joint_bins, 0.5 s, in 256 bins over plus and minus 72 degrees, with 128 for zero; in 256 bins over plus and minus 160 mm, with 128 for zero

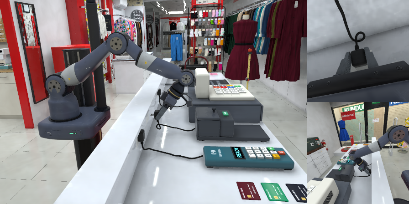R joints -88 64 49 -1 102 -3, 80 485 94, 0 -58 -81, 100 1 -1, 35. Torso joints 594. Camera 1143 609 482, -95 -13 -29, -13 99 -4

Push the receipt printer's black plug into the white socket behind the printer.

128 121 142 128 122 128 60 128
